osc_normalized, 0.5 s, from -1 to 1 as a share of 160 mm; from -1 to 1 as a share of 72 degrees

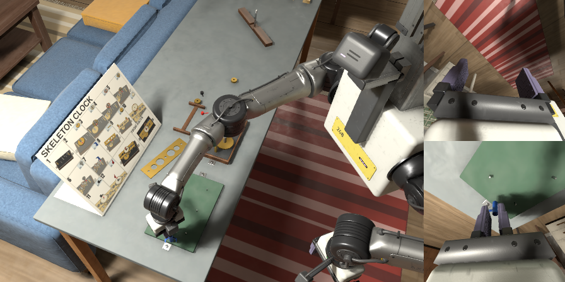R 680 -11 870, 0 0 -100, -97 -23 0, 16. L 377 311 1086, 0 0 -100, 0 -100 0, 94. Base. Camera 731 486 1946, -22 -56 -80, -93 36 0

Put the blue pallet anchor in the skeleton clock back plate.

[-0.001, 0.004, -0.083, -0.002, -0.005, -0.001, 0.42, 0.000, 0.000, 0.000, 0.000, 0.000, 0.000, -1.00, 0.000, 0.000, 0.000]
